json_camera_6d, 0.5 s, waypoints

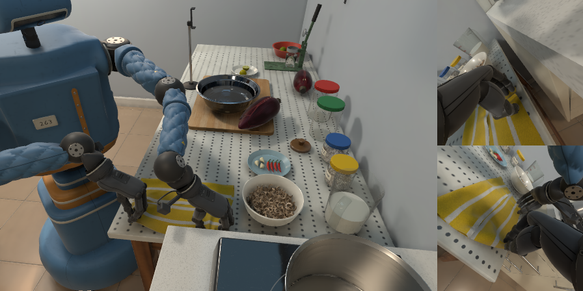R -224 175 744, -4 90 44, 100 4 -1, 0, tips 15 40 124, 24 51 125, 6 51 126, -13 48 121. L -18 222 744, -4 79 61, -100 -9 5, 29, tips 17 -23 123, 25 -68 124, 6 -69 124, -15 -70 121. Camera 647, 3 -79 -61
{"right": {"position": [-0.224, 0.175, 0.744], "rotation": [0.024, -0.440, 0.898, 0.999, 0.042, -0.006], "gripper": 0.000, "thumb": [0.015, 0.040, 0.124], "index": [0.024, 0.051, 0.125], "middle": [0.006, 0.051, 0.126], "ring": [-0.013, 0.048, 0.121]}, "left": {"position": [-0.018, 0.222, 0.744], "rotation": [-0.089, 0.604, -0.792, -0.995, -0.088, 0.046], "gripper": 0.029, "thumb": [0.017, -0.023, 0.123], "index": [0.025, -0.068, 0.124], "middle": [0.006, -0.069, 0.124], "ring": [-0.015, -0.070, 0.121]}}

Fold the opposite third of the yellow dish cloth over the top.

{"right": {"position": [-0.224, 0.176, 0.744], "rotation": [0.023, -0.440, 0.898, 0.999, 0.042, -0.005], "gripper": 0.000, "thumb": [0.021, 0.071, 0.109], "index": [0.022, 0.030, 0.115], "middle": [0.006, 0.040, 0.119], "ring": [-0.013, 0.048, 0.121]}, "left": {"position": [-0.022, 0.224, 0.747], "rotation": [-0.090, 0.606, -0.790, -0.995, -0.094, 0.041], "gripper": 0.017, "thumb": [0.017, -0.030, 0.123], "index": [0.025, -0.062, 0.124], "middle": [0.006, -0.061, 0.124], "ring": [-0.014, -0.062, 0.121]}}
